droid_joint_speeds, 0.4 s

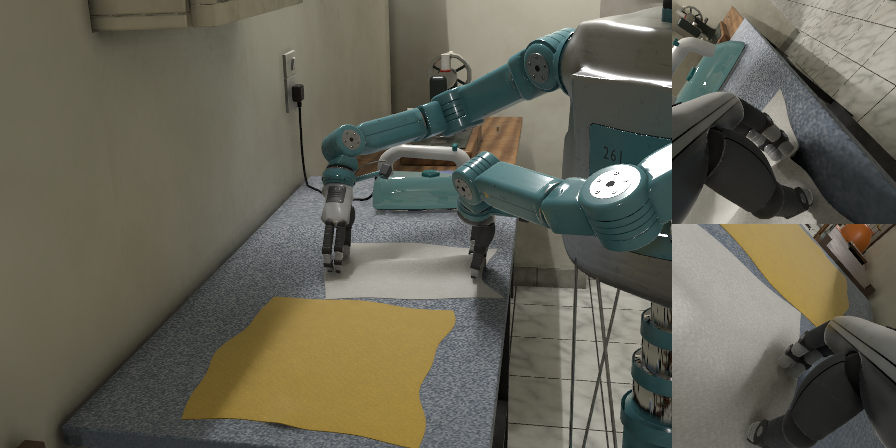R joints -3 65 5 96 92 -59 -49, 420 -438 836, 1 1 -100, 72 70 1, 64, tips 15 10 125, 21 89 125, 4 87 125. L joints 67 -20 -91 73 82 -58 -50, 247 -249 836, 8 -10 -99, 70 72 -1, 37, tips 14 -20 125, 21 -68 124, 4 -76 124. Torso joints 289. Camera 1195 856 1399, -48 -82 -31, -85 52 -5

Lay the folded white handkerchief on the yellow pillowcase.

[-0.02, 0.01, 0.02, 0.02, 0.01, 0.00, 0.02, 0.04, -0.001, -0.014, 0.000, 0.000, 0.008, 0.002, 0.000, 0.023, -0.001, 0.00, 0.01, 0.00, 0.00, 0.00, 0.00, 0.00, 0.70, -0.001, 0.005, 0.001, 0.000, 0.008, 0.000, 0.000, 0.018, 0.000, 0.000]
